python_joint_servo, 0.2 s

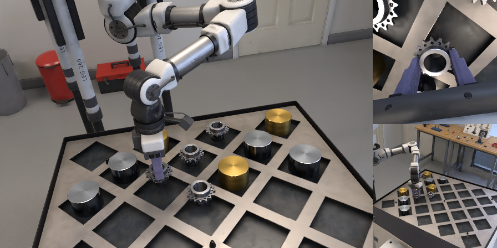R joints -41 98 91 120 89 81 35, 659 -151 63, 11 -5 -99, 90 -42 12, 46. Torso joints 679. Base. Camera 1187 -353 676, -66 37 -65, 55 83 -8
arm.servo_j([-0.716, 1.717, 1.581, 2.101, 1.546, 1.417, 0.613])
arm.gripper.move(0.046)
torso.move(0.679)
base.move(0.000, 0.000, 0.000)

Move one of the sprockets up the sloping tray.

arm.servo_j([-0.716, 1.705, 1.583, 2.100, 1.559, 1.421, 0.613])
arm.gripper.move(0.036)
